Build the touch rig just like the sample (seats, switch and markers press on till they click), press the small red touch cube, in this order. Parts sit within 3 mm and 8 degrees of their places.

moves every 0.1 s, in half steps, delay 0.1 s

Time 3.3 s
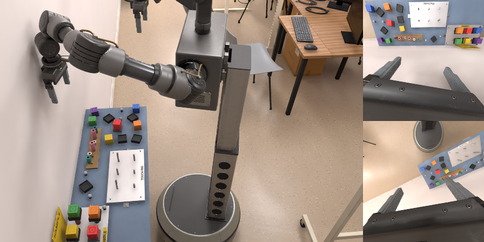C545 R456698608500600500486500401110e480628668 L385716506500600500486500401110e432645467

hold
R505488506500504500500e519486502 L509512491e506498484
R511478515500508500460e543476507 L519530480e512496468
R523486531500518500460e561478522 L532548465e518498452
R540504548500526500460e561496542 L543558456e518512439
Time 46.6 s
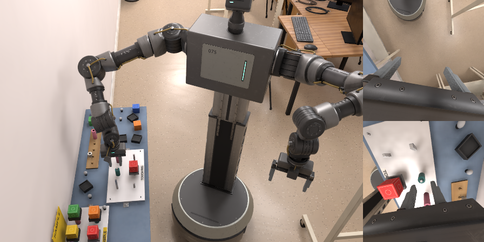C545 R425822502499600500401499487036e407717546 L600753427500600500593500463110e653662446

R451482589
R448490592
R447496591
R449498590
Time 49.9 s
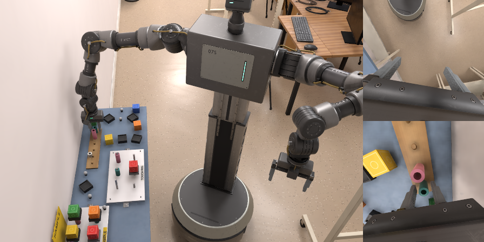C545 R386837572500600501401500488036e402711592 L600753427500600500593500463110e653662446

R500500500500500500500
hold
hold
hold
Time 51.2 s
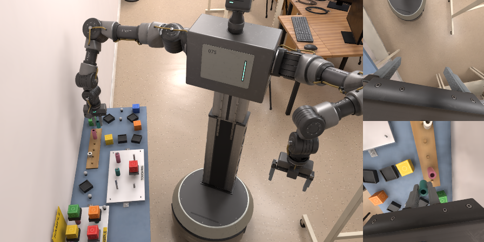C545 R396819564500600500401500488021e403702602 L600753427500600500593500463110e653662446

R580480430
R578484431
R580488430
R581490432e490516425
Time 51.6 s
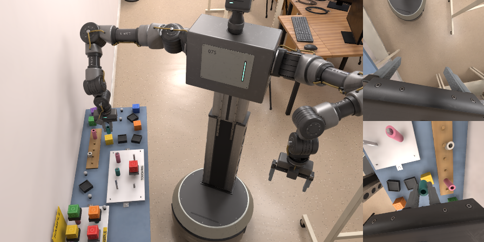C545 R412815549500600500401500488021e402704595 L599753427500600500593500463110e653662446

R581494432
R580496430
R580502430
R579504433
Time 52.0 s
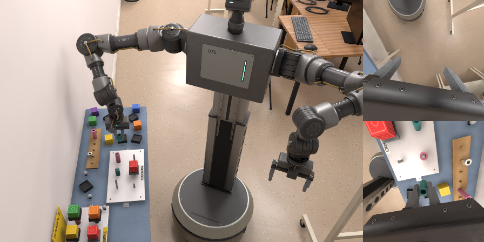C545 R429814534500600500401500488021e400708578 L599753427500600500593500463110e653662446

R570508441
R559512451
R539520469
R522526481
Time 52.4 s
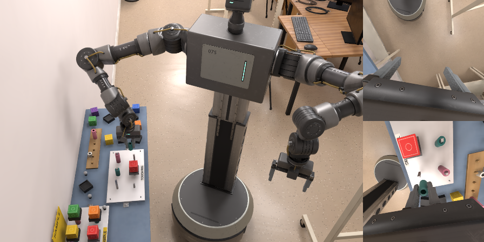C545 R443816523500600501401500488021e403714558 L600753427500600500593500463110e653662446

R509522491
R504516498
R501510502
hold
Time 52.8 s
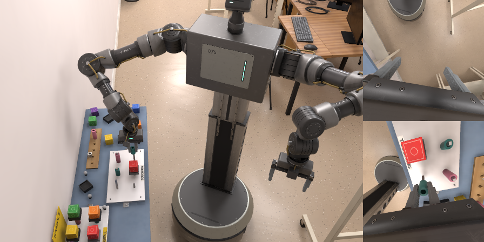C545 R445821521500600501401500488021e405718554 L599753427500600500593500463110e653662446

R500502500
hold
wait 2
R499506503
R500510504498500501500
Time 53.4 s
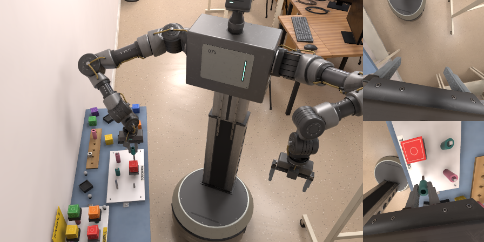C545 R445821521500600500401500488021e405719554 L599753427500600500593500463110e653662446

R500512504e501504502
R501510502e500498496
R500512500e504504494
R500516500
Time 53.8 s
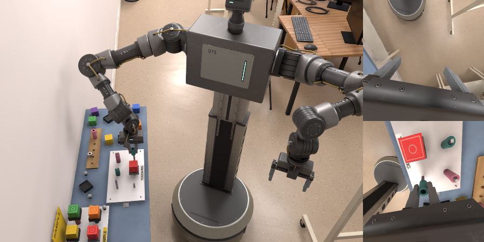C545 R445823522500600500401500488021e405719554 L599753427500600500593500463110e653662446

R500528500
R500538500
R500544500
R500542500
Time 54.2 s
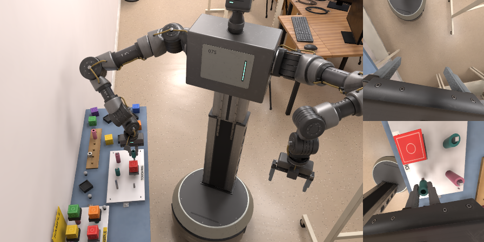C545 R445829522500600500401500488021e406723553 L600753427500600500593500463110e653662446

R500532500
R500518500
hold
hold
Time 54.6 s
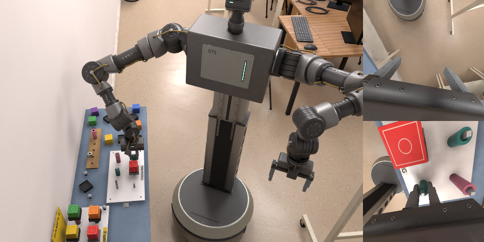C545 R445836522500600500401500488021e408727553 L599753427500600500593500463110e653662446

hold
R500502500500500500514
R500502500500500500513
hold
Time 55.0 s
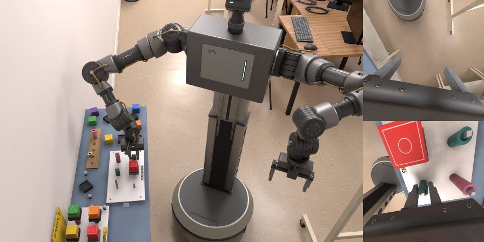C545 R445836522500600500401500488032e408727553 L599753427500600500593500463110e653662446

hold
R500496500
R500484500
R501468502
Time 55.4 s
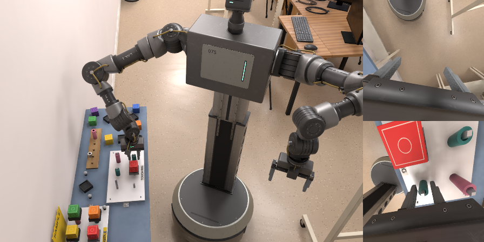C545 R445836522500600500401500488034e408727553 L599753427500600500593500463110e653662446

R500452515500502500500
R499448531500506500500
R498462558500512500500
R497482580502518499528
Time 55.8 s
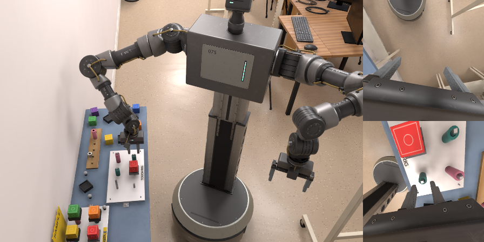C545 R445826526500600499400500491034e405722557 L599753427500600500593500463110e653662446

R497498594502522499500
R495506595500522500500
R496514592500522500500e494488578
R496518588500520500500e499488569
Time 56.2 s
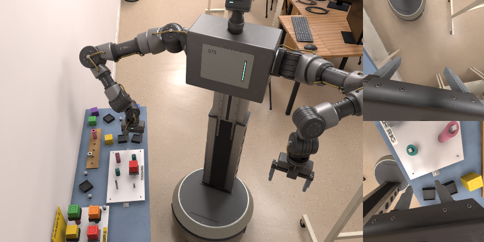C545 R444826545500600500400500507062e403719573 L599753427500600500593500463110e653662446

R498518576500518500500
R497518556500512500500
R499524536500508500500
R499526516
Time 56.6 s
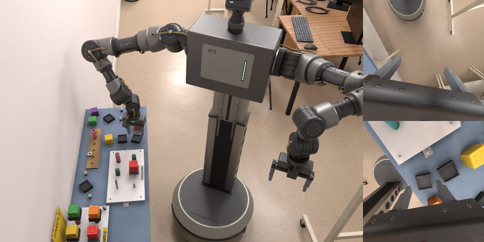C545 R444830559500600500402500518062e403717585 L600753427500600500593500463110e653662446

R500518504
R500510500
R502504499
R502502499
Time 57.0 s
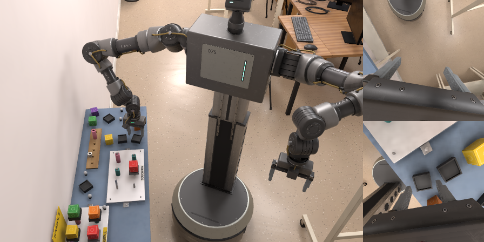C545 R444834560500600500402500519062e403719585 L599753427500600500593500463110e653662446

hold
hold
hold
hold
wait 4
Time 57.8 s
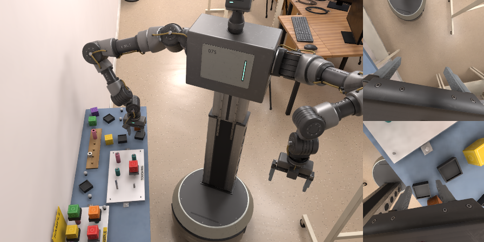C545 R444834560500600500402500519062e403720585 L599753427500600500593500463110e653662446

R515504524499502498500
R529510544
R524514537500502500500
R509518516
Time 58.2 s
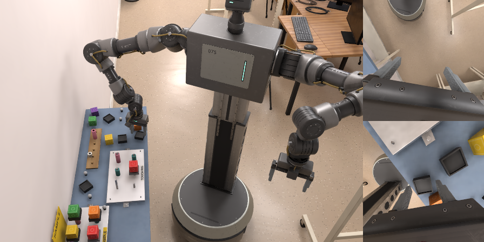C545 R447835566500600500402500520062e404720587 L599753427500600500593500463110e653662446

R501526502
R500530500
R500526500
R500518500
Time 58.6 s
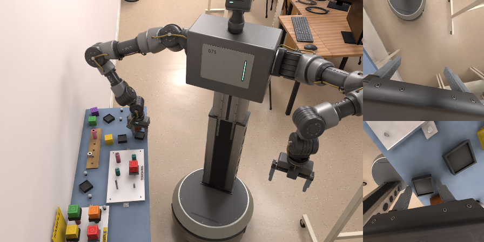C545 R448840567500600500402500520062e405724586 L599753427500600500593500463110e653662446

hold
hold
hold
R500500500500500500460
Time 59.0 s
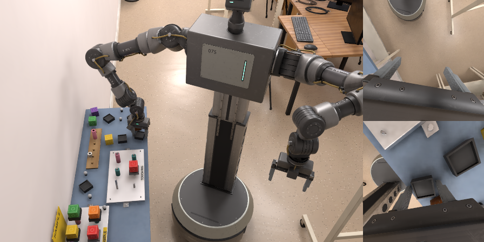C545 R448842567500600500402500520062e405726585 L599753427500600500593500463110e653662446

R500500500500500500460
R500500500500500500460
R500500500500500500460
R500500500500500500490
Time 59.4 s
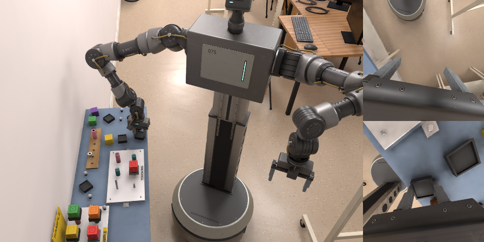C545 R448842567500600500402500520047e405726586 L599753427500600500593500463110e653662446

R500500500500500500490
R500490500500500500490
R499474498
R499454487500498500500
R498438472500494500500
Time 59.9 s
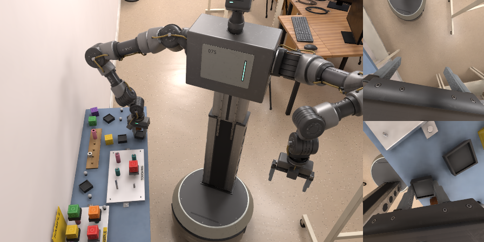C545 R448840566500600500402500520047e405724586 L599753427500600500593500463110e653662446

R496432449500490500500
R495438427502486499500e489478452
R496450414502482499500e492488431
R493460404501482502500e495494418
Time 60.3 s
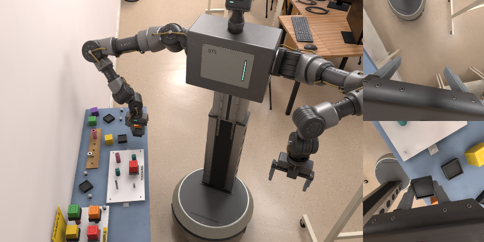C545 R447827557501600499401501513047e403718583 L600753427500600500593500463110e653662446

R493470400501482502500e501498411
R494478397500480500500e505498412
R496486405500480500500
R496494416500484500500
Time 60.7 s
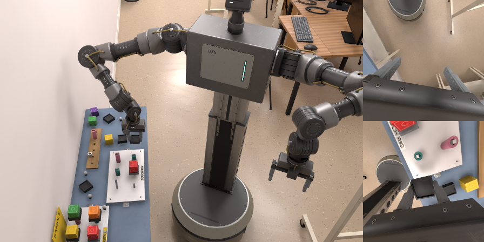C545 R446820536501600500400501500047e402717567 L599753427500600500593500463110e653662446

R497506435500488500500
R498516457500492500500
R499520478
R499518494
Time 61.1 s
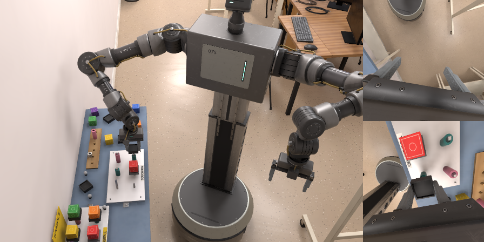C545 R445821522501600500400501490047e404718555 L599753427500600500593500463110e653662446

R500512500
R501506502
R500504500
R500502500
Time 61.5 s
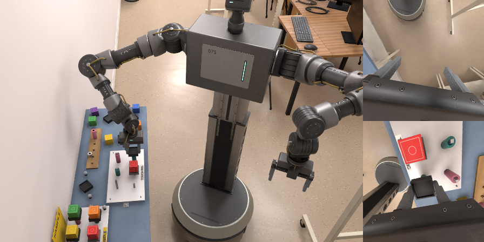C545 R445824521501600500401501490047e405720554 L599753427500600500593500463110e653662446

hold
hold
R499506503501498502500
R501510502
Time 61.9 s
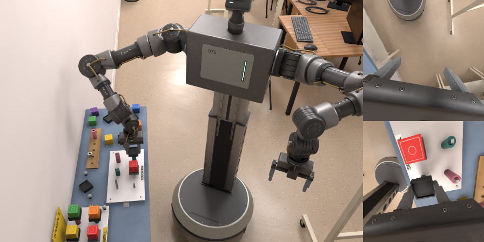C545 R445824521500600500401500490047e405720554 L599753427500600500593500463110e653662446

R500512500
R499510498
R500510500
R501512502
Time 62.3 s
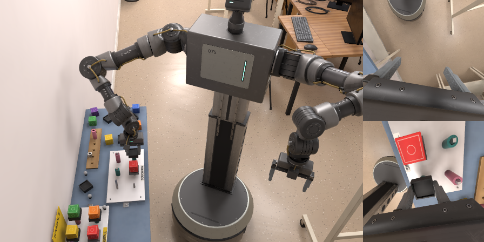C545 R445826521500600500401500489047e406721553 L599753427500600500593500463110e653662446

R500516500
R500514500
R500510500
hold
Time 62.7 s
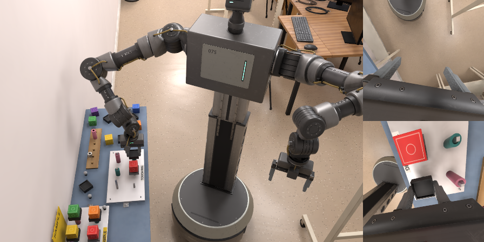C545 R445829521500600500401500489047e406723553 L600753427500600500593500463110e653662446

R498510501
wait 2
R498504501
R498500501500500500514
R498500501500500500513
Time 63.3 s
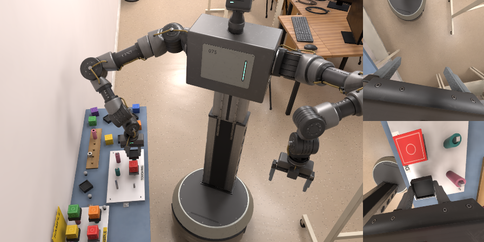C545 R445829521500600500401500489047e406723553 L600753427500600500593500463110e653662446

R501500502
hold
R503496501
R500480500
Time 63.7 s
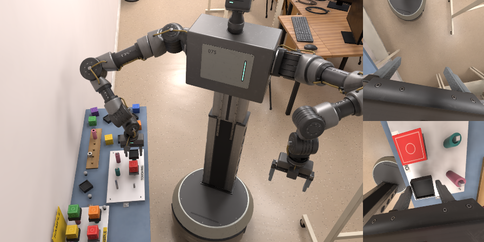C545 R445829522500600500401500489060e406723554 L599753427500600500593500463110e653662446

R497464503
R492454521
R486454546
R477464574
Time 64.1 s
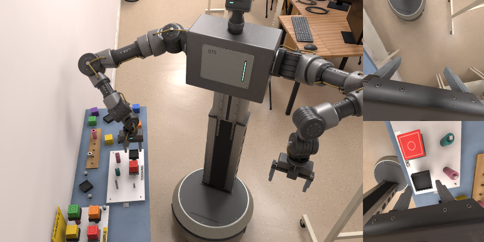C545 R445822523500600500401500489060e405719556 L599753427500600500593500463110e653662446

R472480592500498500472
R468492603
R469498600
R469502600
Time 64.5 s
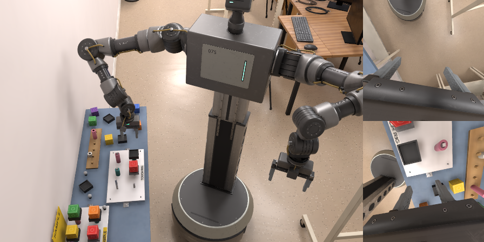C545 R438817544500600500401500488052e401713576 L599753427500600500593500463110e653662446

R469504600
R469504600
R469506600
R468508598
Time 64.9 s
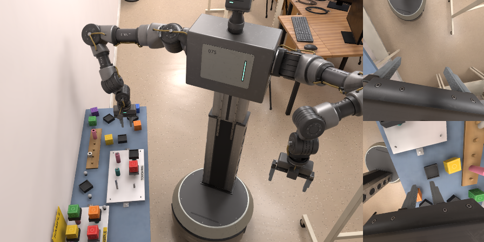C545 R432818565500600500401500488032e403706598 L599753427500600500593500463110e653662446

R467512601
R468512598
R469514600
R470516597
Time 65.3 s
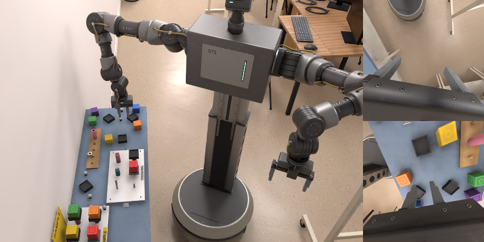C545 R425820586500600500401500488032e407697612 L599753427500600500593500463110e653662446

R470518597
R470520597500498500500
R471524595
R475526580e492516484 Le500500500
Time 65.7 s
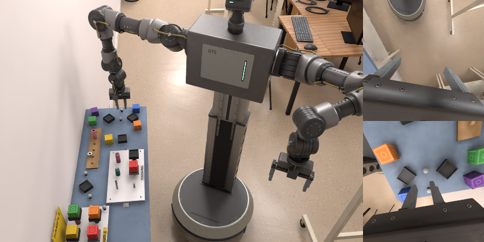C545 R419825606500600500401500487032e409693617 L600753427500600500593500463110e653662446

R480528558e490524478
R490528535
R495526513
R501520502
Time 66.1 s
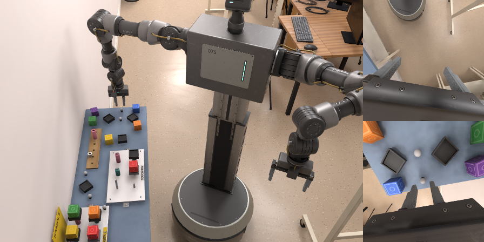C545 R415831617500600500401500487032e407698613 L599753427500600500593500463110e653662446

R501512502
hold
hold
hold
R504504498
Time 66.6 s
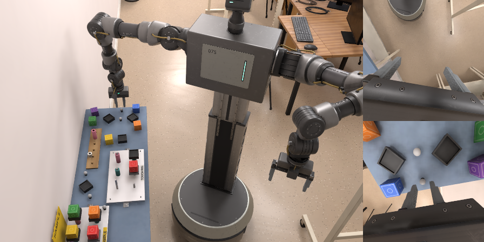C545 R415833617500600500401500487032e407701612 L599753427500600500593500463110e653662446

R506510499500502500500
R504516500
R502518499
R500526500
